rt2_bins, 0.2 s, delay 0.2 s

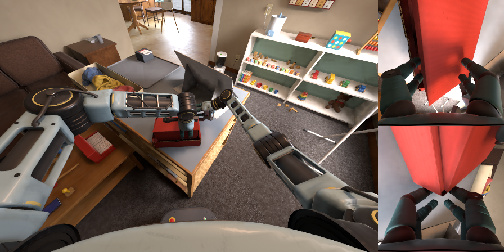R 622 -59 867, 13 73 -67, 11 66 75, 12, tips 19 -14 131, 19 14 131, -19 14 131, -19 -14 131. L 493 -8 921, 30 1 -95, 95 2 30, 74, tips 18 45 131, 19 -45 131, -19 -45 131, -19 45 131. Base. Head -3 53. Camera 129 -4 1417, 60 -3 -80, -5 -100 0

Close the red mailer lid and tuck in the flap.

0 128 128 128 128 128 128 229 128 128 128 128 128 128 128 128 128 128 128 128 128 128 128 127 129 129 89 128 128 128 128 128 128 128 128 128 128 128 128 128 128 128 128 128
